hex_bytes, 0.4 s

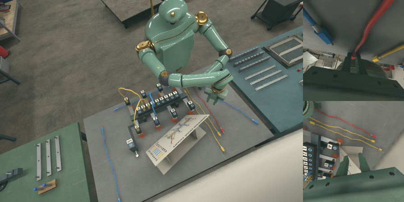R 260 821 429, -6 99 -9, 84 0 -54, 30. L 192 1070 797, -24 71 67, -94 1 -35, 15. Base. Camera 1087, -11 87 48, 99 13 0

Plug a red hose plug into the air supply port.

84396FA3376663D4DCBB07777FA7AC7EB807815FFF800800800
